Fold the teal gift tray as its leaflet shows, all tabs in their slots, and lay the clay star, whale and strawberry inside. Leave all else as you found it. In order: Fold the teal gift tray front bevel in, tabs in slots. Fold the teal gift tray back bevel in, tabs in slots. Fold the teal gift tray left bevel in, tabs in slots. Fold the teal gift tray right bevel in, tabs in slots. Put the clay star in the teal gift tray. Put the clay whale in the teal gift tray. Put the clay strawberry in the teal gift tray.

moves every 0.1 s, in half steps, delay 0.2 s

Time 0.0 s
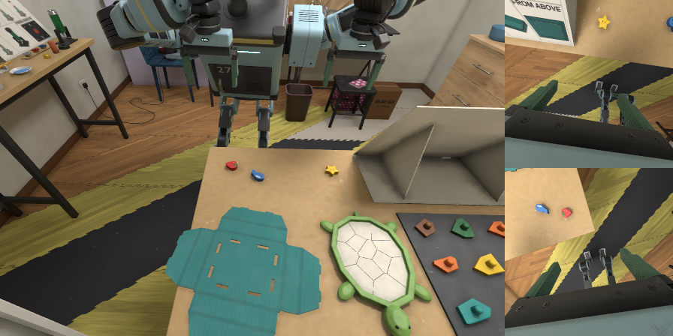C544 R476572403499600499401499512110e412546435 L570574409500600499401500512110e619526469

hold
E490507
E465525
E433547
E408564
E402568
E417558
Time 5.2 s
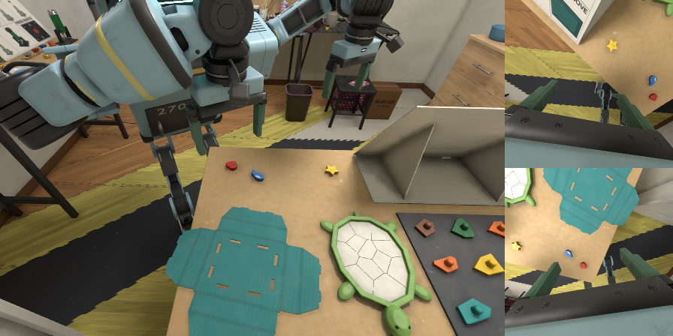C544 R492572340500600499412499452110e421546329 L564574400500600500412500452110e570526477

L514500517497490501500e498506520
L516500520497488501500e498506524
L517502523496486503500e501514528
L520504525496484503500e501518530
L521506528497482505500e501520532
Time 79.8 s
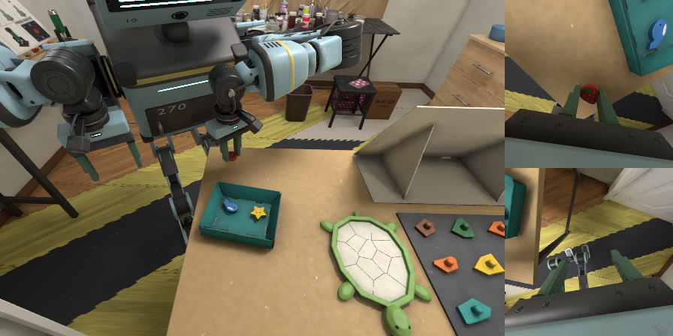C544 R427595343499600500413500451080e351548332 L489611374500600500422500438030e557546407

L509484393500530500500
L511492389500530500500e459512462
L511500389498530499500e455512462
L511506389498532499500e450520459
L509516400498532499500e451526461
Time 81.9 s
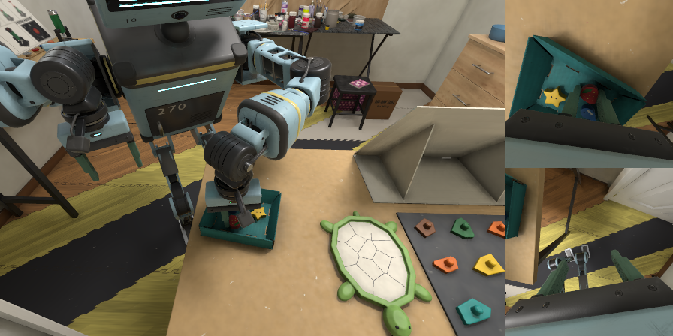C544 R427595343499600500413500451080e351548332 L494622327500600500400500490031e538562389

hold
hold
hold
L500482500
L500464500e496474500
L500450500
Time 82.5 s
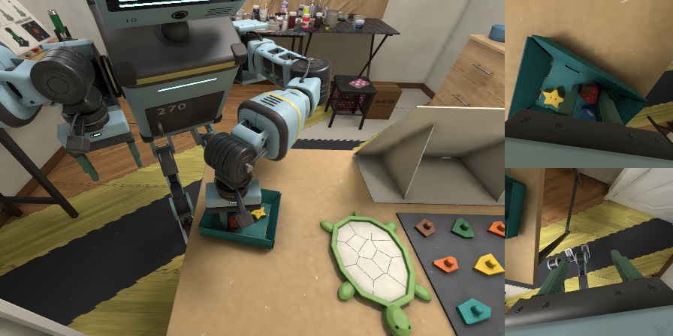C544 R427595343499600500413500451080e351548332 L494621327500600500400500490038e538561389

L501448503
L512456520500496500500
L522464542500494500509
L533472564500490500500
L541474580500488500516e570474555
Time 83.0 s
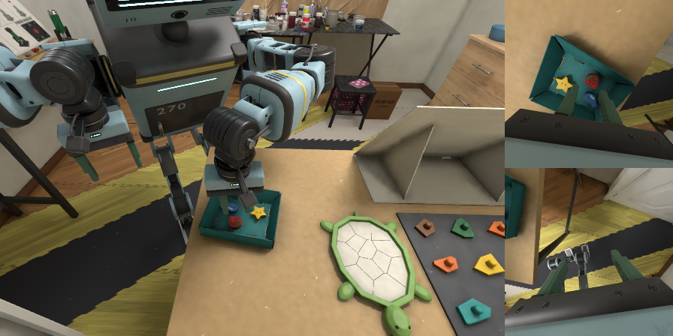C544 R427595343500600500413500451080e351548332 L495610330500600500401500488038e539555391

L544474586502486501500
L545476589503486499508
L545478589503488499500
L545478589500488500508
L545478589500486500500e557484579
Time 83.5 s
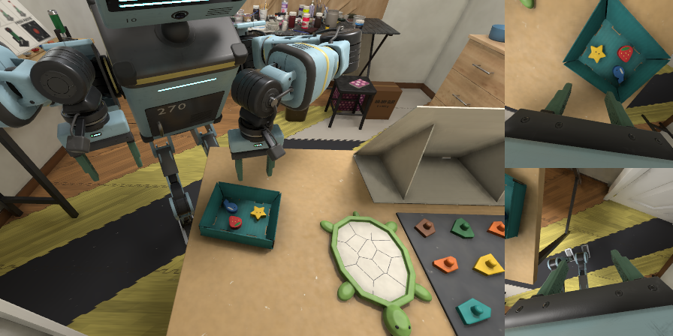C544 R427595343500600500413500451080e351548332 L506603352500600500403500477062e557550405

L545480589502486501508e550486580
L545480589502486501500e544490581
L545480589503486499500
L545480589503486499500
L543482588502486501500
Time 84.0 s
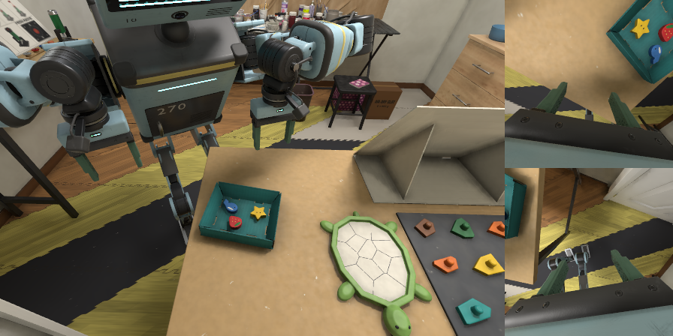C544 R427595343500600500413500451080e351548332 L519597378500600500407500464078e574546431

L541484582500486500500
L537488570500488500505
L527496551503490499500
L517502535503492499500
L509502516502496501497
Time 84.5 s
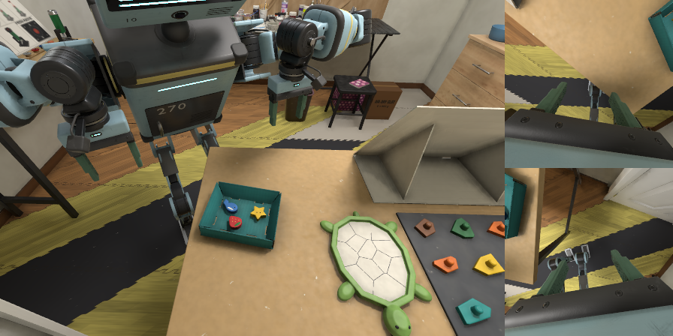C544 R427595343500600500413500451080e351548332 L528594397500600499411500454083e580548451

L502500505500498500500
L500500500
hold
hold
hold
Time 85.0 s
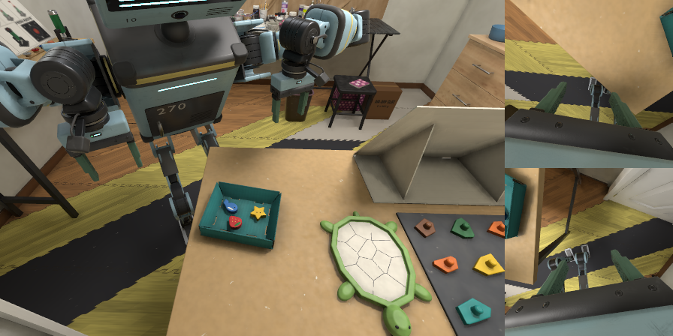C544 R427595343499600500413500451080e351548332 L530594400500600500413500451080e581550456

hold
hold
hold
hold
hold
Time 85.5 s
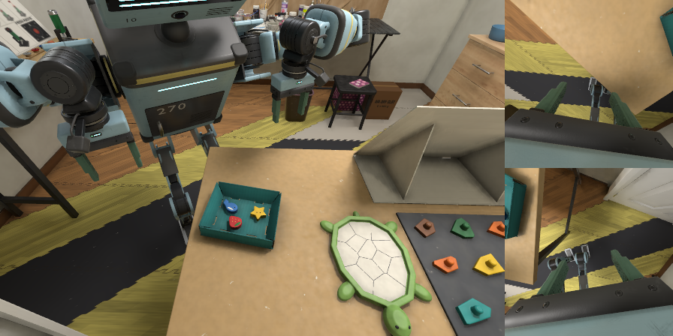C544 R427595343499600500413500451080e351548332 L530594400500600500413500451080e581550456

hold
hold
hold
hold
hold
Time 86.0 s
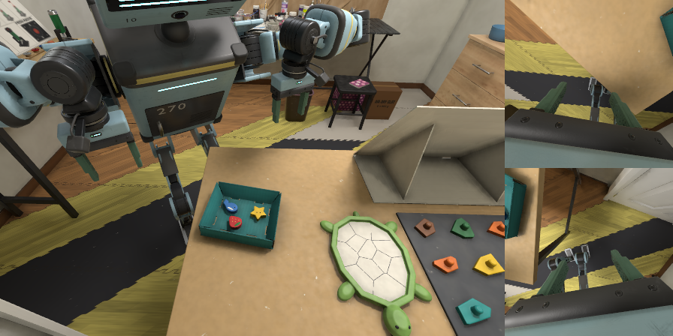C544 R427595343499600500413500451080e351548332 L530594400500600500413500451080e581550456

done
